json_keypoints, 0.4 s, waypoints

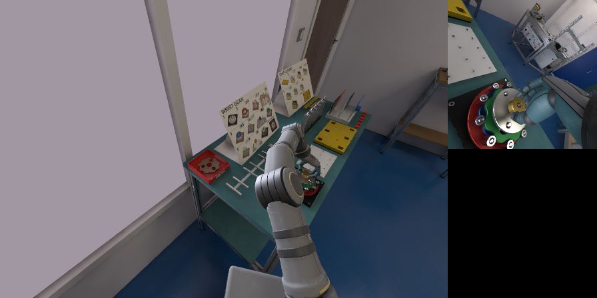R 567 -69 891, 1 1 -100, -24 -97 -2, 25, tips 9 20 104, 20 58 105, 5 58 105. Base. Camera 21 177 1481, 72 15 -68, 20 -98 0
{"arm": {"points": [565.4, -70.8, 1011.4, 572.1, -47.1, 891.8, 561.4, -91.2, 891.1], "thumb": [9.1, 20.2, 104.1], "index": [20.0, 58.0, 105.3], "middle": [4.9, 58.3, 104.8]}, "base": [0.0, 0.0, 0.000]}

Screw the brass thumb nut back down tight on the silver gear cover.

{"arm": {"points": [565.6, -68.0, 1010.6, 573.0, -54.9, 890.6, 558.4, -81.3, 890.6], "thumb": [15.1, 37.2, 100.1], "index": [19.0, 53.0, 103.3], "middle": [4.8, 53.7, 102.8]}, "base": [0.1, 0.0, 0.000]}
